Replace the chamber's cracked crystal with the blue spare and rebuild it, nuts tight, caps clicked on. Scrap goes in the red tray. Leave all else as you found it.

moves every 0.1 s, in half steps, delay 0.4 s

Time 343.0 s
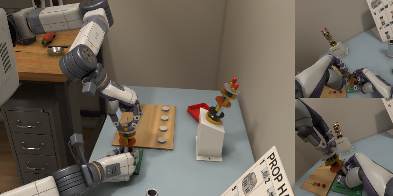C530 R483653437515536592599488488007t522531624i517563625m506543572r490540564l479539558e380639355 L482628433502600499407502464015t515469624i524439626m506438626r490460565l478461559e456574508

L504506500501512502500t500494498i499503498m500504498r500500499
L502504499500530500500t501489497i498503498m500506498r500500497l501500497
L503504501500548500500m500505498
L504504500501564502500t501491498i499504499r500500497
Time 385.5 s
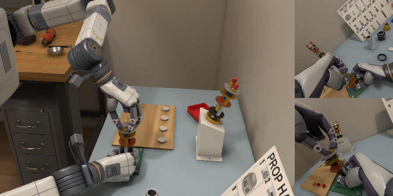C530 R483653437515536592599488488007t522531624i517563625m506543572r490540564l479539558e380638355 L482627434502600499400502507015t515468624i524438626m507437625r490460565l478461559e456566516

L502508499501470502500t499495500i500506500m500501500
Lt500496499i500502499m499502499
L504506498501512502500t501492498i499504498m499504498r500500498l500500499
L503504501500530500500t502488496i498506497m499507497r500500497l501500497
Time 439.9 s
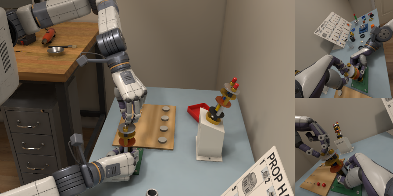C530 R483653437515536592599488488008t522531624i517563625m506543572r490540565l479539558e380638355 L483628443501600499435502576012t515467624i524440625m506439625r490459556l478458551e457566544

L505502497503388501500t500502500i500499500r500501505l501502506
L505504497501396502500i500499500l501500503
L504508498501406502500t500496500i500504500m500504500r500500505l501501505e494534413
L504508498501426502500t500496500e495538433
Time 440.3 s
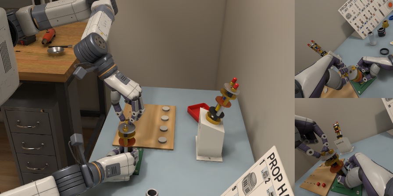C530 R483653437515536592599488488008t522530624i517563625m506543572r490540564l479539558e380638355 L483628443502600499401502514013t515467624i524439625m506439625r490460558l478460554e458566530

L504508498501448502500i500505500e494526454
L504506498501472502500t500501500i500505500m500504500
L504506498503494501500i500505500m500499500
L504504498501514502500t501499500i499501500m500500499
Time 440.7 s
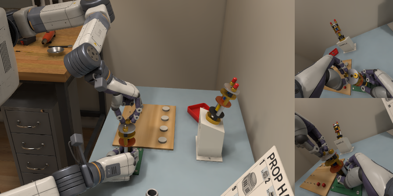C530 R483653437515536592599488488008t522530624i517563625m506543572r490540564l479539558e380638355 L483628443502600500412502452010t515466624i524441625m506441625r490460565l479461559e457570513

L502504499500532500500t501494499i499502499m500502499r500499499l500500499
L503504501500550500500t501489497i498504498m500505498r500500497l500500497e511502548
L503504501500568500500t501492498i499504498m500504499l501500497
L505504502501586502500i499505498m500504499r500500497e515514582
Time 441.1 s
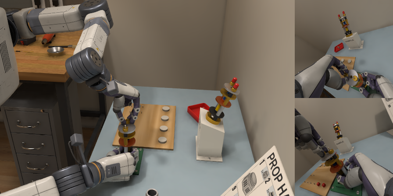C530 R483653437515536592599488488008t522530624i517563625m506543572r490540565l479539558e380638355 L483628443502600501417502445009t515467624i524444626m506441625r490460565l479461560e456571510

L505502502501598502500t500492498i499506498r500500497l501499498
L505502502500602500500i499505498l501500498
L505504502498602501500t500490497i499506498m500504498r500500497l500500498e502514596
L505504502498604501500t500489497m499505498r500499497l500500498
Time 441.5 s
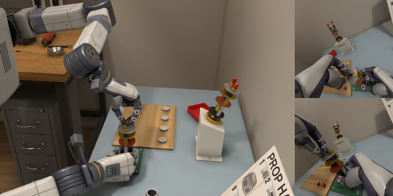C530 R483653437515536592599488488008t522530624i517563625m506543572r490540565l479539558e380638355 L483628443502600500401502486006t515464624i524443625m506442625r490460563l479461557e458572522

L505504502499604503500t500488496l500500498
L507504501498598501500t500489496r500499498l500499498
L507502501498590501500i498507497r500499498l500499498
L507502501498586501500
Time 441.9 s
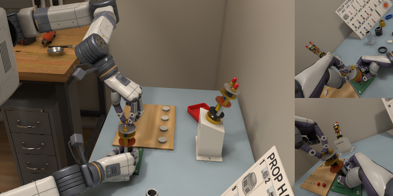C530 R483653437515536592599488488008t522530624i517563625m506543572r490540564l479539558e380638355 L483628443502600499411502545006t516464624i524444625m506443625r490460560l479461555e459575536

L508504498501586502500
L508504498501588502500r499499499l500499499
L508502498501592502500
L508504498499598503500e507532434
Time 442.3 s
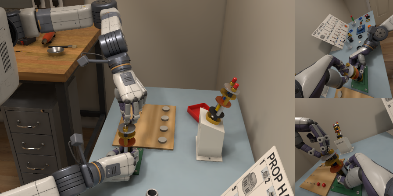C530 R483653437515536592599488488008t522530624i517563625m506543572r490540564l479539558e380638355 L483628443501600498464502593005t515463624i524443625m505443625r490459557l478459552e459582548

L508504498499602503500e506512414
L506502499501602502500e502498398
L505502497501590502500
L505502497502576504500
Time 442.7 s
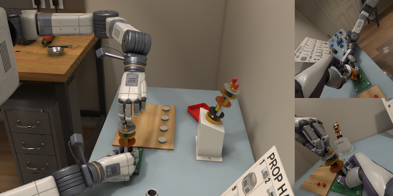C530 R483653437515536592599488488008t522530624i517563625m506543572r490540565l479539558e380638355 L483629443500600498526501597005t516463624i524443625m505443625r490458556l478458551e460590540

L505502497502556504500
L504502498501540502500t499490497m500505497r500499500e492480441
Re498508505 L504502498501522502500
hold
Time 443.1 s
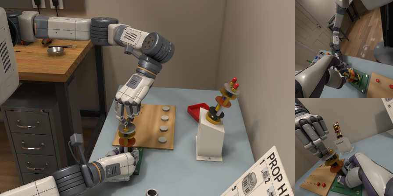C530 R483653437515536592599488488008t522530624i517563625m506543572r490540565l479539558e380638355 L484629443499600498574502568005t516463624i524443625m505443625r490458556l478458551e460590526

hold
hold
L504502498502498499500t499490497i499506498e504490503
L504500498502492499500t500496498i499502499m500502499e503486510
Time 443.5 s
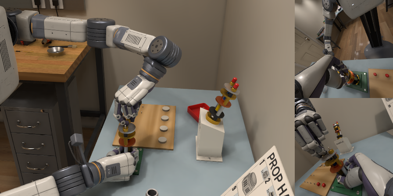C530 R483653437515536592599488488008t522530624i517563625m506543572r490540565l479539558e380639355 L484629443498600499588502547005t515464624i524444625m505443624r490457556l478458551e458588514

L505500497500478500500t500501500i500499500m500499500e506492529
L504498500499462503500t500503500i500497500m500497500
L504498500498440501500t500503500i500497500m500497500
L504498500500420500500e508496599
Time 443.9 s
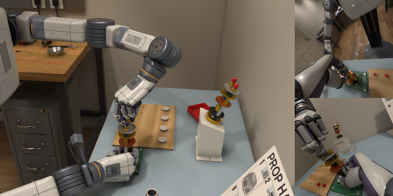C530 R483653437515536592599488488008t522530624i517563625m506543572r490540565l479539558e380639355 L484628443499600500587501549005t515464624i524444625m505443624r490457556l478458551e458586514

L503500501500404500500
L503502501500396500500e496468603
L500504500498398501500
L502502499498404501500i500499500m500499500r500501502l500501501
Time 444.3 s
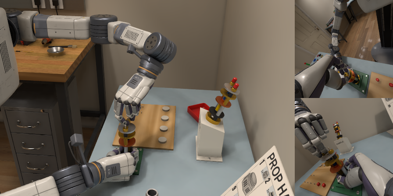C530 R483653437515536592599488488008t522530624i517563625m506543572r490540565l479539558e380639355 L484628443499600499563501578012t515467624i524440625m505440624r490457556l478458551e460586528

L502502499498412501500
L504502498498416501500i500499500r500500503e486420512
L504502498498420501500t500501500i500499500r500500504l501502503
L503502496499420503500m501499501l501501505e495468487
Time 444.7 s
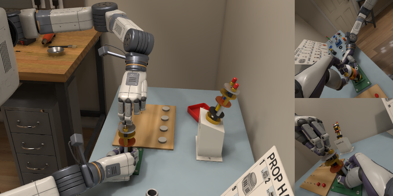C530 R483653437515536592599488488008t522530624i517563625m506543572r490540565l479539558e380639355 L483628444500600499499501600013t515467624i524440625m505440624r490457556l478459551e459579545

L503504496499414503500r500500504e507516478
L503504496500406500500r500500502l500500503e510522463
L505502497500398500500r500500502
L504502495500392500500r500500502l500500502
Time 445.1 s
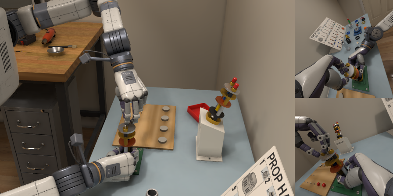C530 R483653437515536592599488488008t522531624i517563625m506543572r490540565l479539558e380639355 L483627444501600498447502585014t515468624i524438625m506439624r490458561l478461554e457566546

L504502495500388500500e497482401
L504502495503388501500r500501501l501500502
L504504495503394501500r500501501
L503506496503408501500t500497501i500504500m500505500r500502502e493532416
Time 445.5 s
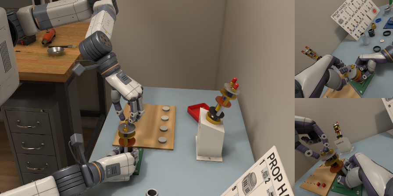C530 R483653437515536592599488488008t522530624i517563625m506543572r490540565l479539558e380639355 L483628443502600498405502532015t515468624i524438625m506438625r490458564l478461558e458568535

L504508498501428502500
L503508501501446502500t500496500i500504500m500505500r500501501
L504506500501472502500t500495500i500505500m500500499
L504506498501494502500t500498500i500505500
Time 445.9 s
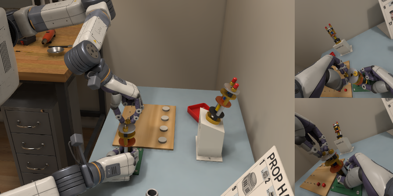C530 R483653437515536592599488488008t522530624i517563625m506543572r490540565l479539558e380639355 L483628443503600500407503463014t515468624i524439625m507439625r490459565l479461559e457568516

L504504498501514502500t500496499i499501500m500503499r500500499
L504504500500532500500t501492497i499502498m499507498r500500497l500500498
L503504501500550500500t501491497i498503498l501500497
L503504501500566500500r500500497
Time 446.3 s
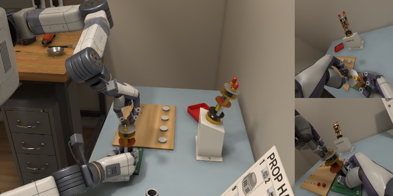C530 R483653437515536592599488488008t522530624i517563625m506543572r490540565l479539558e380639355 L483628443502600500418502442008t515465625i524443626m507441625r490460566l479461559e456572510

L504502500500584500500m500504498r500500497l501499497e510490582
L505502502500598500500i499505498r500500497
L505504502500602500500t500491497r500500497l500500498e505502598
L505504502501606502500t500489496i499506498m500505498r500500497l500500498
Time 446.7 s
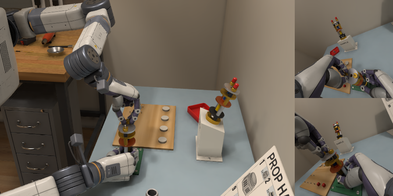C530 R483653437515536592599488488008t522530624i517563625m506543572r490540565l479539558e380639355 L483628443502600500405502469006t516464624i523442625m506443625r490460563l479461557e458571518

L505502502501604502500t499488496l500500498
L505504502498602501500r500499497l500499498e497526573
L507504501498596501500t499489496l500499498e495512552
L506502499498588501500
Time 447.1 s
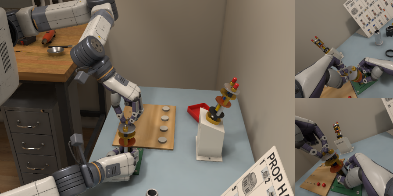C530 R483653437515536592599488488008t522530624i517563625m506543572r490540565l479539558e380639355 L483629443502600500407502538005t516464624i523443625m506443625r490460560l479460554e459571536

L506502499499584503500
L506504499499582503500r500499499l500499499
L506504499501586502500e505542484
L506502499500592500500
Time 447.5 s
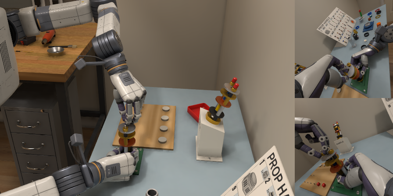C530 R483653437515536592599488488008t522530624i517563625m506543572r490540565l479539558e380639355 L483628443502600499450502587005t516463624i523442625m506443625r490459557l478459552e458575547

L506502499500598500500r499498499
L506504499500602500500
L505502497500602500500e503514400
L505502497500592500500
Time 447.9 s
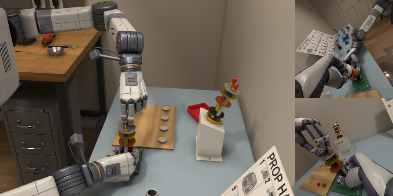C530 R483653437515536592599488488008t522530624i517563625m506543572r490540565l479539558e380639355 L483628444500600499506501600005t515463624i523443625m506443625r490458556l478458551e459583544

L505502497500580500500
L504502498500562500500t499489497
L504502498502544499500e492484439
L504502498502524499500
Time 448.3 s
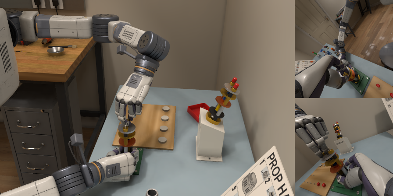C530 R483653437515536592599488488008t522530624i517563625m506543572r490540565l479539558e380638355 L484628443498600499567502574005t515463624i523443625m506443625r490457556l478458551e460588527

hold
hold
hold
hold
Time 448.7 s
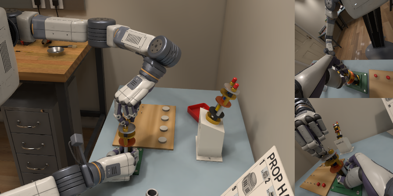C530 R483653437515536592599488488008t522530624i517563625m506543572r490540565l479539558e380638355 L484628443498600499587502549006t515464624i523443625m506443625r490457556l478458551e458587514

Lt499494498i500503499m500502499
L506502499500494500500t499500500i500501500m500501500
L506500499500480500500t500502500i500498500m500498500
L506500499500462500500t500504500i500496500m500496500
L505500502500440500500t500504500i500496500m500496500e512500581
L505500502500420500500m500497500
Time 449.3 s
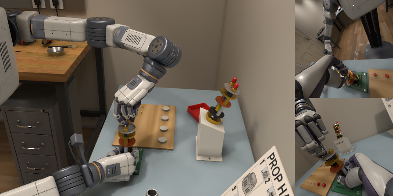C530 R483653437515536592599488488008t522530624i517563625m506543572r490540565l479539558e380638355 L484628443498600499588502548006t515464625i524443625m506443625r490457556l478458551e458586514

L504500503500404500500i499498500e503484611
L502500499498394501500i499500500
L502502499498398501500r500501501l500501501e492450585
L502504499498404501500r500501502e487426558
